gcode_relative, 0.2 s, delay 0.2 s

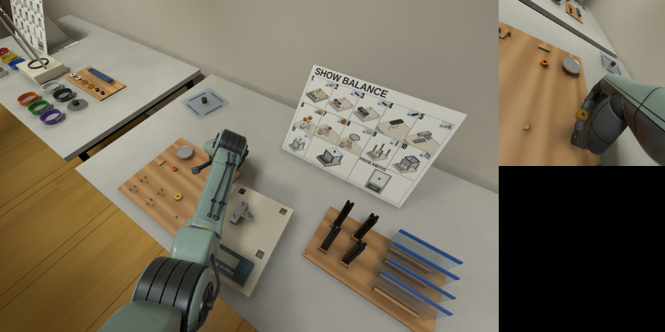R 543 545 -2, 0 0 -100, 21 98 0, 11, tips 22 34 129, 23 76 131, 8 52 90, -13 48 80. Base. Camera 347 68 661, 34 50 -79, 80 -60 -3

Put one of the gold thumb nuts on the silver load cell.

G91 G1 X0.3 Y0.0 Z-0.2 A0.0 B0.0 C0.0 S5.6
M100 (thumb) 1.0 1.2 0.2
M100 (index) 0.8 -2.4 -0.3
M100 (middle) 0.0 0.6 -2.3
M100 (ring) 0.0 0.1 -1.8
